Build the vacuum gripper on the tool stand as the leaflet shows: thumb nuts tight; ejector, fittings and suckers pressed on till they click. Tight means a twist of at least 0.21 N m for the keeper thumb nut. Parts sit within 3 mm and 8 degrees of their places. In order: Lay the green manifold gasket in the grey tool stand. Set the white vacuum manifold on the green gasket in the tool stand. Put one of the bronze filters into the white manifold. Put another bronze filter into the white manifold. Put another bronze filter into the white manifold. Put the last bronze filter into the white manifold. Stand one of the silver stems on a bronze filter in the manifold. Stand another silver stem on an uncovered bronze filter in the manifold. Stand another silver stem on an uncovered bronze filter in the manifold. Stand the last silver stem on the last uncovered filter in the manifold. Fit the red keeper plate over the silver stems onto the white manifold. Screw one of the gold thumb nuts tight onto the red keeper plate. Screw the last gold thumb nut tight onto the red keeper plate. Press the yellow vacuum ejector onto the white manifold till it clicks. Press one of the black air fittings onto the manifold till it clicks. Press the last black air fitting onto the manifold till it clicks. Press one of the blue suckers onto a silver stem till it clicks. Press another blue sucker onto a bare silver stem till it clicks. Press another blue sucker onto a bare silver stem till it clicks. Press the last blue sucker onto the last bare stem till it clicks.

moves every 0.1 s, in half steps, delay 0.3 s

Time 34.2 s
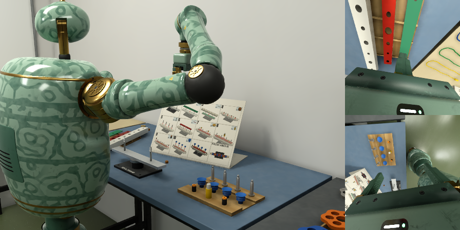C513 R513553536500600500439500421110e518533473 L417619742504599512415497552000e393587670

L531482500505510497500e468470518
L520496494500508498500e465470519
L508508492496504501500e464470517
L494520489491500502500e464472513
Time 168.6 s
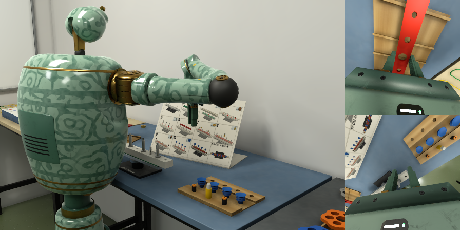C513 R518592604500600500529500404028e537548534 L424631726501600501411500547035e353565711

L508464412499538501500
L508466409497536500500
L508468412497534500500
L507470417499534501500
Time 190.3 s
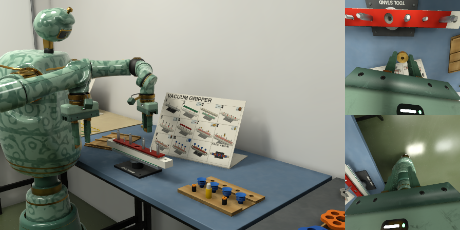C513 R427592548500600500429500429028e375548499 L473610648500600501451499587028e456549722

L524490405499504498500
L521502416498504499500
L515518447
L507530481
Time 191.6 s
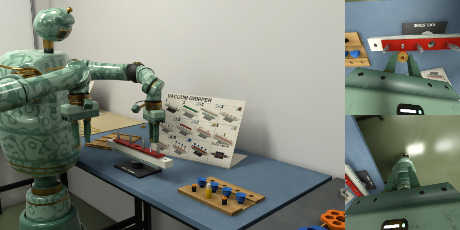C513 R427592548500600500429500429028e375548499 L480611616500600500455500589028e460551686

L484514488
L489514493
L495512497
L498510501
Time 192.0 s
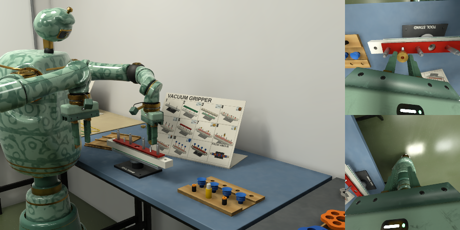C513 R427592548500600500429500429028e375548499 L479612614501600500455500589028e459552684

L498510501
L498512501
hold
hold
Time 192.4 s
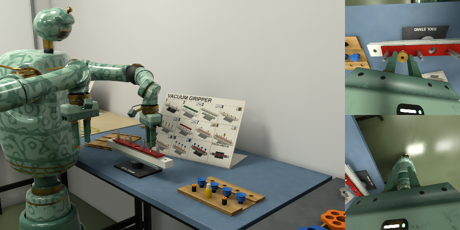C513 R427592548500600500429500429028e375548499 L477614613501600500455500589028e459553684

L500508500
L501504502
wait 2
L499502502
L497502503
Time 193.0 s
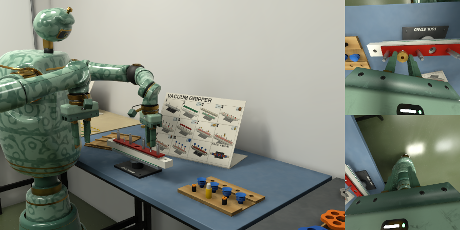C513 R427592548500600500429500429028e375548499 L477614613501600500455500589028e459553684

L496502501
hold
L499500498
L501500498
hold
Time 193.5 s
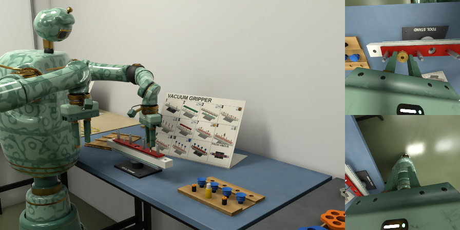C513 R427592548500600500429500429028e375548499 L477615613501600500455500589028e459553684

L502498499
L502498501
L503500503
L502504501
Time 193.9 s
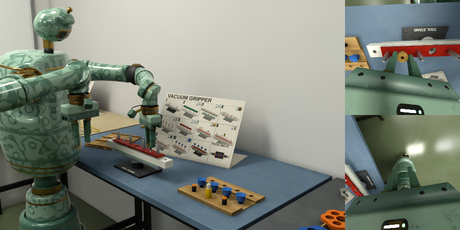C513 R427592548500600500429500429028e375548499 L477615613501600501455500589028e459553683

L501506502
L501506502
hold
hold
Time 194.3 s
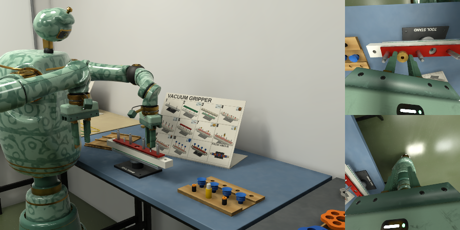C513 R427592548500600500429500429028e375548499 L477615613501600500455500589028e459553683

hold
L501500502500472500500
L501500502500442500500
L500502500499432498500
L502502499499436498500
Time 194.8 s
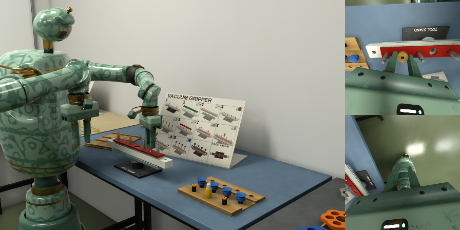C513 R427592548500600500429500429028e375548499 L477616613501600500455500589028e459554684

L500504500500460500500
L500508500
L500510500
L500508500
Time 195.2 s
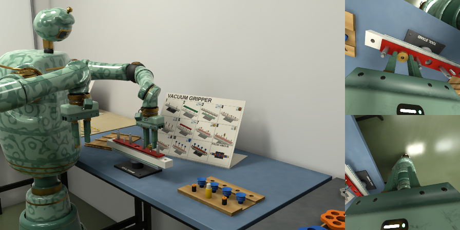C513 R427592548500600500429500429028e375548499 L477617613501600500420500560028e459550683

hold
L501506502500500500500
hold
hold
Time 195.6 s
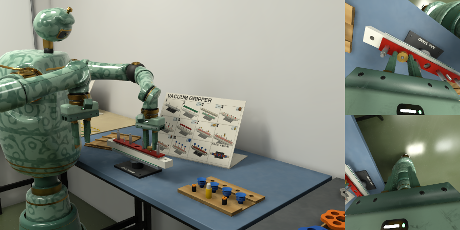C513 R427592548500600500429500429028e375548499 L477618613500600500416500555028e459551683

L501504502500546500500
L501504502500592500500
L500502500500608500500
L500502500500610500500
L500502500501608502500e496536501
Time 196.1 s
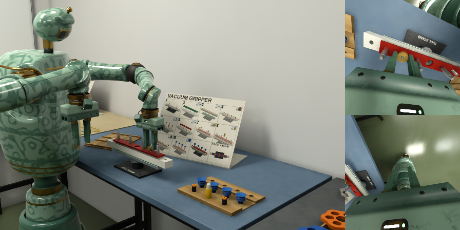C513 R427592548500600500429500429028e375548499 L477618613500600500432500573028e459552683

L500502500501608502500
L500502500498610501500
L500502500498610501500
L500502500501610502500
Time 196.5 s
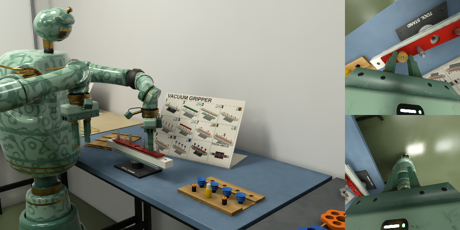C513 R427592548500600500429500429028e375548499 L477618613500600500507500600028e459558684

L498502499500608500500
L498502499498610501500
L498502499499610502500
L498502499501608502500
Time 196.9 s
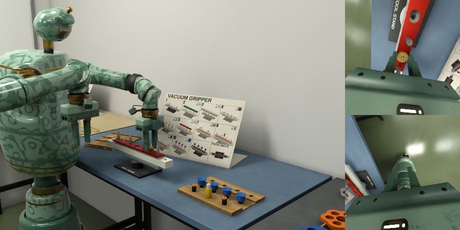C513 R427592548500600500429500429028e375548499 L477618613500600500571500570028e458564684

L498502499500610500500e490532495
L498502499499610502500
L498502499499608502500
L496502499499610502500
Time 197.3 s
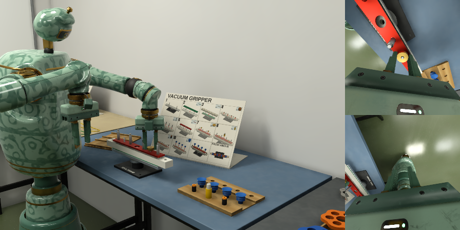C513 R427592548500600500429500429028e375548499 L477618613501600500599500485028e457569683

L496502499499610502500
L496502499499610502500
L496502501501610502500e489528491
L496502501501610502500
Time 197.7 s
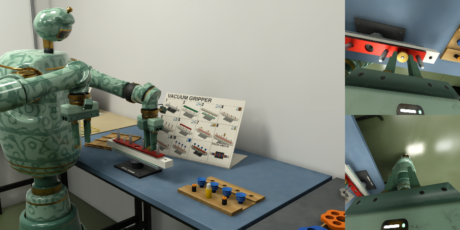C513 R427592548500600500429500429028e375548499 L477618613500600500556500417028e455574682

L496502501501610502500
L496502501499608502500
L496502501499610502500
L496502501501610502500
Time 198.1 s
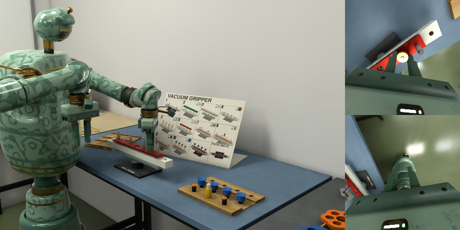C513 R427592548500600500429500429028e375548499 L477618613500600500477500403028e453579680

L498502501501610502500e492510494
L498502501499610502500
L498502501501608502500
L498502501501608502500
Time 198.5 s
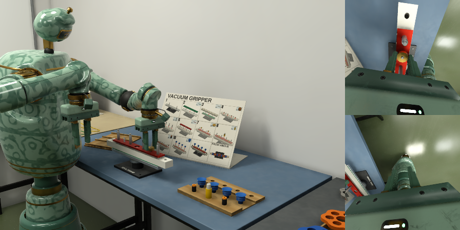C513 R427592548500600500429500429028e375548499 L477618613500600500413501451028e451583679

L498502501501602502500
L498502501501564502500
hold
L498502501501504502500
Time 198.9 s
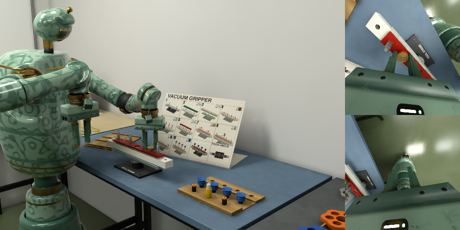C513 R427592548500600500429500429028e375548499 L477618613501600500405501530028e449585677

hold
hold
L498502501501500502510
L498502501501500502509
